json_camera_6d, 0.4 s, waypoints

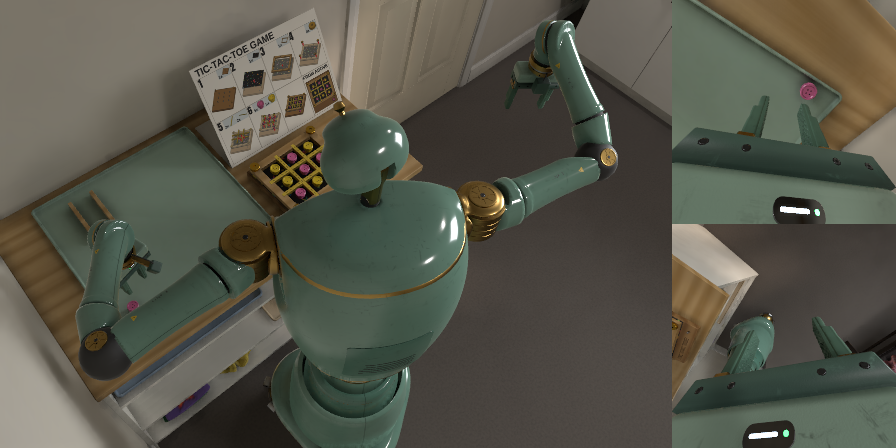R 479 -308 1508, -6 52 85, 100 -2 8, 75. L -483 138 1424, -5 52 85, -53 71 -47, 41. Base. Camera 1386, 5 -53 -85
{"right": {"position": [0.479, -0.308, 1.508], "rotation": [-0.062, -0.854, 0.517, 0.996, -0.024, 0.080], "gripper": 0.075}, "left": {"position": [-0.483, 0.138, 1.424], "rotation": [0.846, 0.476, -0.238, -0.530, 0.709, -0.466], "gripper": 0.041}, "base": [0.000, 0.000, 0.000]}

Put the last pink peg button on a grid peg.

{"right": {"position": [0.479, -0.308, 1.508], "rotation": [-0.062, -0.854, 0.517, 0.997, -0.024, 0.080], "gripper": 0.075}, "left": {"position": [-0.495, 0.181, 1.421], "rotation": [0.778, 0.554, -0.296, -0.626, 0.647, -0.435], "gripper": 0.041}, "base": [0.000, 0.000, 0.000]}
